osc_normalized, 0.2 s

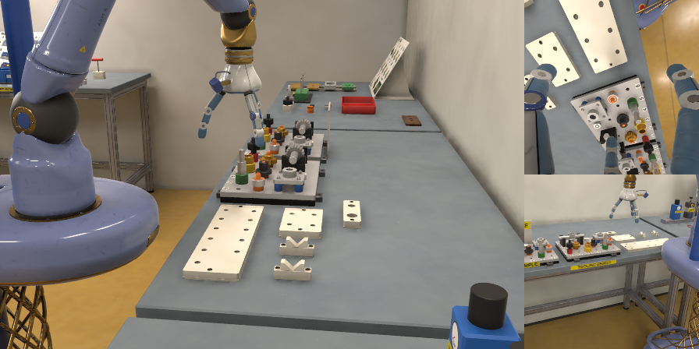R 353 270 170, 0 1 -100, -63 77 1, 142, tips 0 -82 147, 71 41 146, -71 41 146. Base. Camera 574 -897 446, -14 94 -30, 99 15 -1

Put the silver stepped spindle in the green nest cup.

[0.015, -0.116, 0.020, 0.004, -0.007, 0.031, -1.00, 0.000, 0.000, 0.000, 0.000, 0.000, 0.000, 0.000, 0.000, 0.000, 0.000, 0.000, 0.000]
